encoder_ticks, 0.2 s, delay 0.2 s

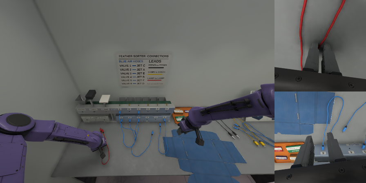R joints 158 12 -3 129 -16 -23 7, 426 -275 243, 17 3 -99, -18 98 0, 30. L joints 102 41 27 110 -106 -44 121, 423 273 15, 15 7 -99, -45 89 0, 12. Torso joints 837. Base. Head 0 38. Camera 136 0 785, 79 0 -62, 0 -100 0
3850,2188,2019,3518,1869,1784,2129,30,3214,2512,2356,3298,837,1550,3423,12,837,0,0,2048,2048,2481

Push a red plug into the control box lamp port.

3843,2186,2020,3516,1868,1789,2129,30,3205,2523,2357,3218,910,1588,3291,12,840,0,0,2048,2047,2481
